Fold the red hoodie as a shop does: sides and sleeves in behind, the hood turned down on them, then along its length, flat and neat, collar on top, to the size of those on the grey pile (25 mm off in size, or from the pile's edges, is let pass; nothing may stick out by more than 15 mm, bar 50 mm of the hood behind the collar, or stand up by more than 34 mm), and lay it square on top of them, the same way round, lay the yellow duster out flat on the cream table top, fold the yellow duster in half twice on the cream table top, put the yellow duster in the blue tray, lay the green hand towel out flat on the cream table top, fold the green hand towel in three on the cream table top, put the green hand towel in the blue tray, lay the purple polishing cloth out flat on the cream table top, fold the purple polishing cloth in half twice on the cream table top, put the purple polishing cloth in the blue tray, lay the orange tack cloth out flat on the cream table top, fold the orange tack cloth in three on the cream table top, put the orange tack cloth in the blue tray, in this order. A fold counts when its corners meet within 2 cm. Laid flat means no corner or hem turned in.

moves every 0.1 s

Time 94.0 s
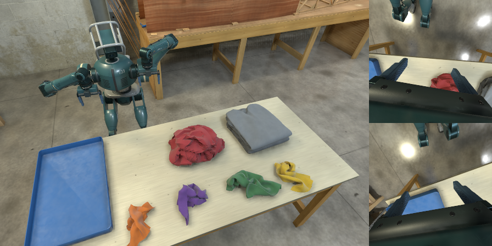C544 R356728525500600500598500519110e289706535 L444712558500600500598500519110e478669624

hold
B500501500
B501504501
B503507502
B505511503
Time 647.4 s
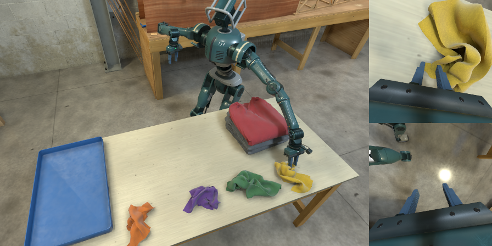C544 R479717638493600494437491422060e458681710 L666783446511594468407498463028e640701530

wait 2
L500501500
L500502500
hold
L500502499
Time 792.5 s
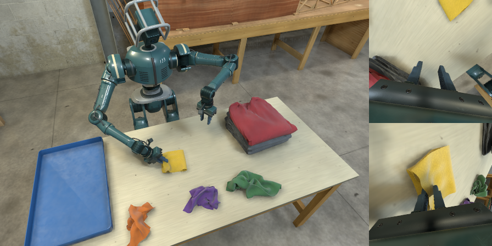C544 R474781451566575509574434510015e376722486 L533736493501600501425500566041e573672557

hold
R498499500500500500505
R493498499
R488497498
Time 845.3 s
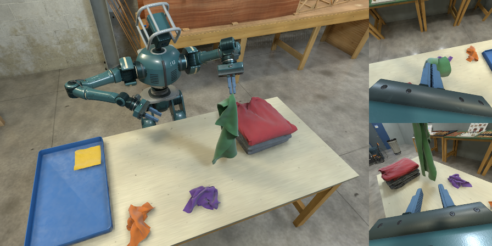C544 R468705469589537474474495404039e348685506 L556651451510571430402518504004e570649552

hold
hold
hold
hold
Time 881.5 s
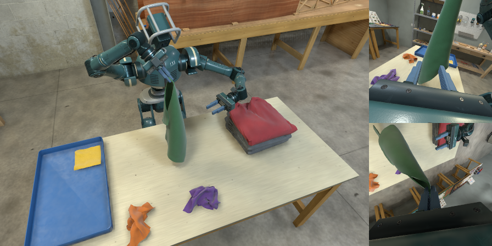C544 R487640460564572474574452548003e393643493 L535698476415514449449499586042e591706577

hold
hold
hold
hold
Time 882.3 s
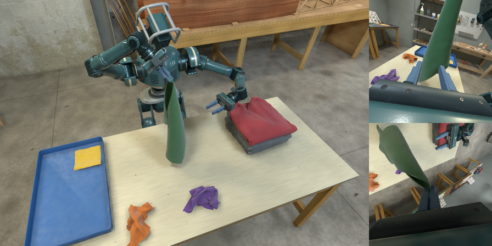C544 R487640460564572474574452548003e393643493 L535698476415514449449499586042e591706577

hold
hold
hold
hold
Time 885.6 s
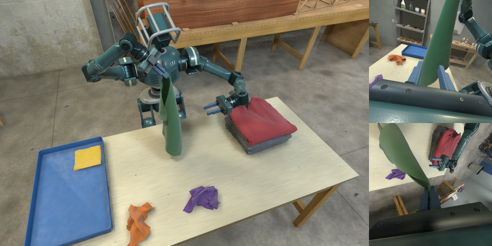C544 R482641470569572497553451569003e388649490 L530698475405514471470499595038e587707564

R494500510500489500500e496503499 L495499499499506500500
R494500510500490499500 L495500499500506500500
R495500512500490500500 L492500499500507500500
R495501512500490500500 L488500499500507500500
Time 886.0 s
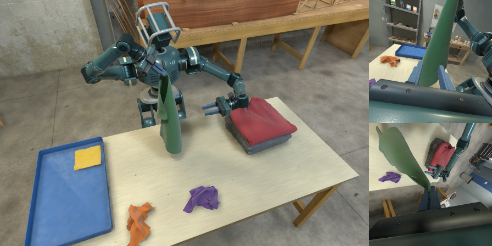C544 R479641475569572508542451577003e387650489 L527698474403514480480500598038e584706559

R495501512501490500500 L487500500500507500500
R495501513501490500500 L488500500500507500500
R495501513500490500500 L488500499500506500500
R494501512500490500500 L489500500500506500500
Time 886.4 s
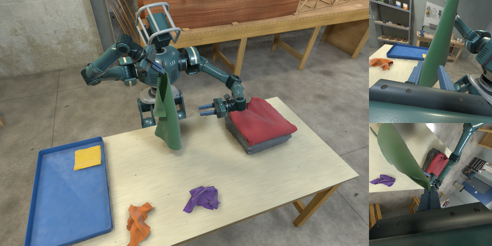C544 R477642480567572519530451582003e387652488 L521698474401514491490500600038e581706553

R494501512501489500500 L489500500500507499500
R494501512501490501500 L488500499500507500500
R495501511501490500500 L488500499500507500500
R495501512500490500500 L489499500500506500500
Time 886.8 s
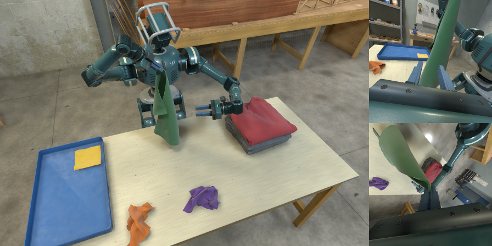C544 R474642485563572530517450585003e388654487 L516698474401514502501500600038e576706546

R494500512500490500500 L489499500500506500500
R494500511501490500500e501500500 L490500500500506500500
R496501506501494500500 L494501500500504500500
R499500502
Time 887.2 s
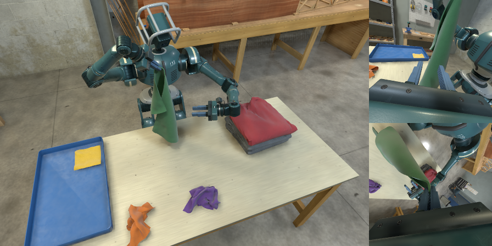C544 R471642489558572538506449586003e388654487 L512698474401514510510500600038e573705542

hold
hold
hold
hold
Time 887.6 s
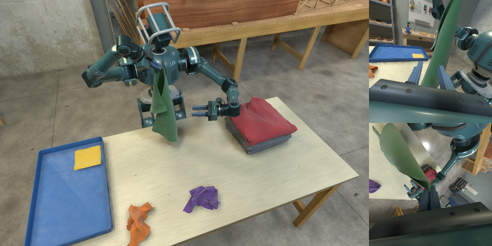C544 R472642490558572538506449586003e388654487 L512698474401514510510500600038e573705542

hold
hold
hold
hold
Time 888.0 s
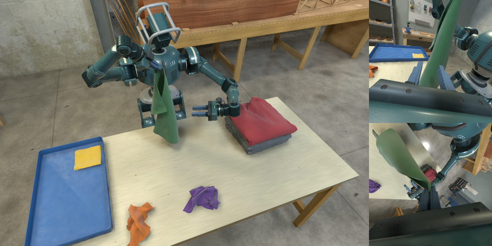C544 R472642490558572538506449586003e388654487 L512698474401514510510500600038e573705542

hold
hold
hold
hold
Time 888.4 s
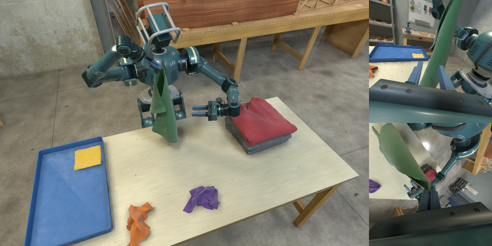C544 R472642490558572538506449586003e388654487 L512698474401514510510500600038e573705542

hold
hold
hold
hold
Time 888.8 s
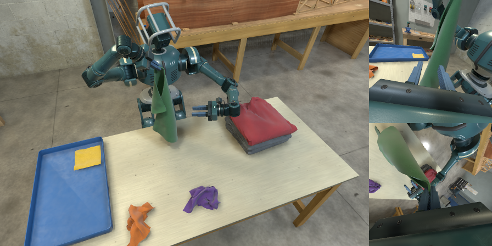C544 R472642490558572538506449586003e388654487 L512698474401514510510500600038e573705542

hold
hold
hold
hold
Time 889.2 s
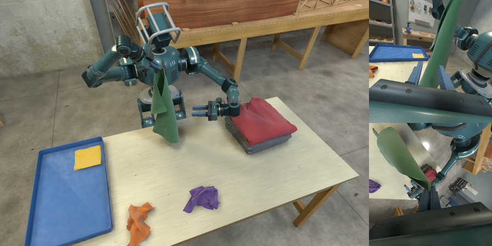C544 R472642489558572538506449586003e388654487 L512698474401514510510500600038e573705542

hold
hold
hold
hold
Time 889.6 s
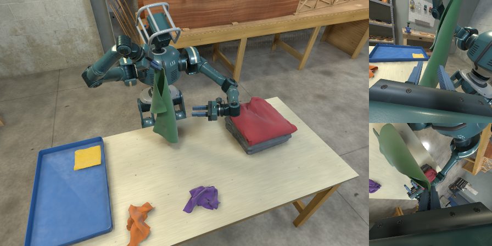C544 R472642489558572538506449586003e388654487 L512698474401514510510500600038e573705542

hold
hold
hold
hold
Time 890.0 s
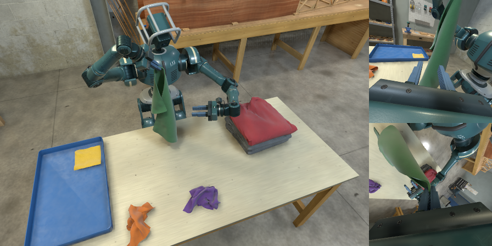C544 R472642489558572538506449586003e388654487 L512698474401514510510500600038e573705542

hold
hold
hold
hold
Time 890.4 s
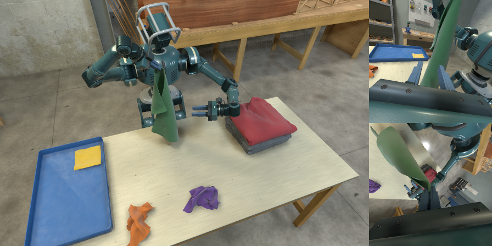C544 R472642490558572538506449586003e388654487 L512698474401514510510500600038e573705542

hold
hold
hold
hold
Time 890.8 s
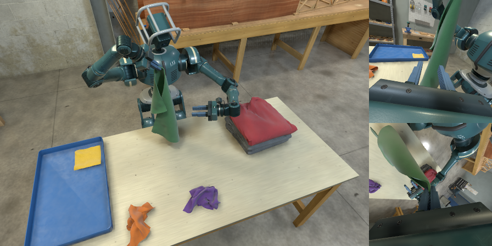C544 R472642490558572538506449586003e388654487 L512698474401514510510500600038e573705542

hold
hold
hold
hold
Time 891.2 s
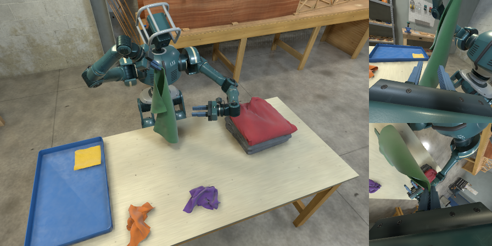C544 R472642489558572538506449586003e388654487 L512698474401514510510500600038e573705542

hold
hold
hold
hold
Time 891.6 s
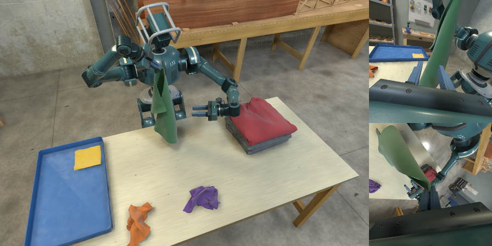C544 R472642489558572538506449586003e388654487 L512698474401514510510500600038e573705542

hold
hold
hold
hold
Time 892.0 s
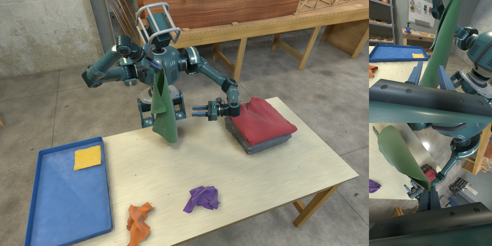C544 R472642489558572538506449586003e388654487 L512698474401514510510500600038e573705542

hold
hold
hold
hold
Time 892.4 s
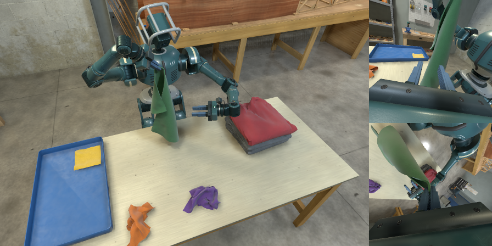C544 R472642489558572538506449586003e388654487 L512698474401514510510500600038e573705542

L486499498496503502494
L473499497491506504500
L468500497490507504500
L470501498491506505500
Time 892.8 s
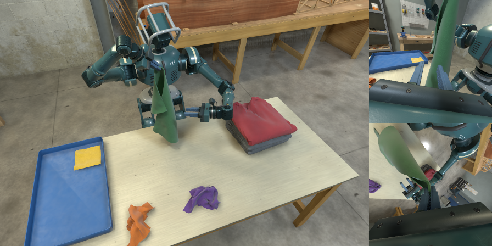C544 R472642489558572538506449586003e388654487 L501697472402510517518513598032e567707537

L471501499491506505500
L472501499491506504500
L473501502494504503500
L474502505
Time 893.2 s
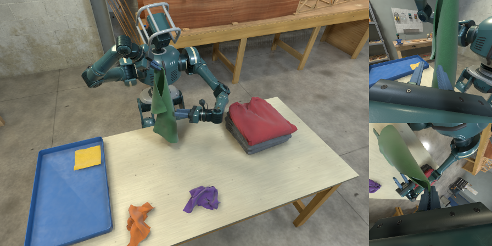C544 R471642489558572538506449586003e388654487 L489698473403507523524524594032e560710532

L474503507
L476503506
L485501503
L496500501
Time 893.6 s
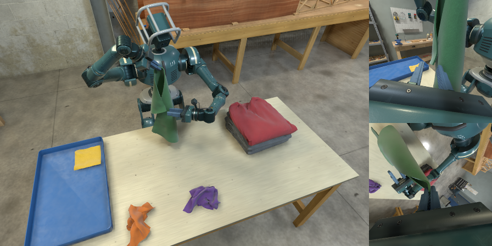C544 R472642489558572538506449586003e388654487 L480699475403507523524524594032e558712531

hold
hold
hold
hold
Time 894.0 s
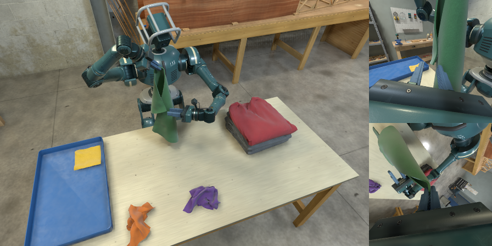C544 R472642489558572538506449586003e388654487 L480699475403507522524524594032e558712531

hold
hold
hold
hold
hold
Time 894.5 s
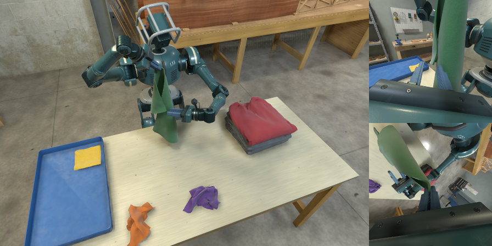C544 R472642489558572538506449586003e388654487 L480699475403507522524524594032e558712531

hold
hold
L498500500500500500503
L490500502500500500503e499498499
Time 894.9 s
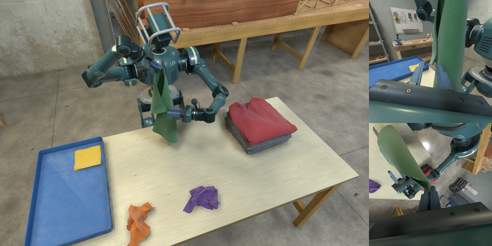C544 R472642489558572538506449586003e388654487 L480699475403507522523524594032e558712531

L482500504500500500495
L478500504
L479501503
L487501502
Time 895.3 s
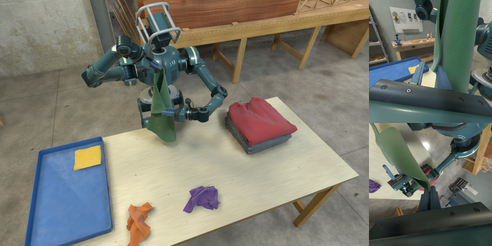C544 R472642490558572538506449586003e388654487 L471699476403507523524524594030e556712530

hold
hold
hold
hold
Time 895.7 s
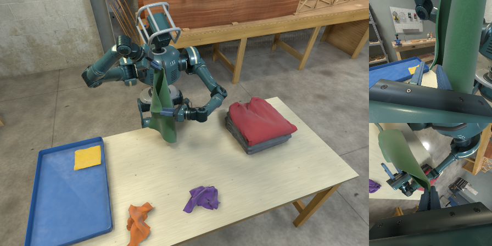C544 R472642489558572538506449586003e388654487 L470699476403507522523524594030e555712530

hold
hold
hold
hold
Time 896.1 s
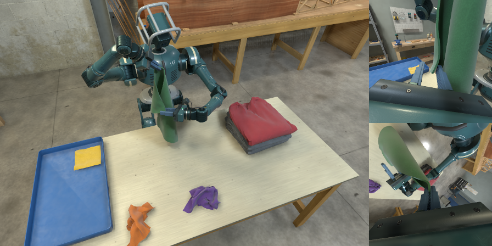C544 R472642489558572538506449586003e388654487 L470699476403507522523524594030e555713530

hold
hold
hold
hold
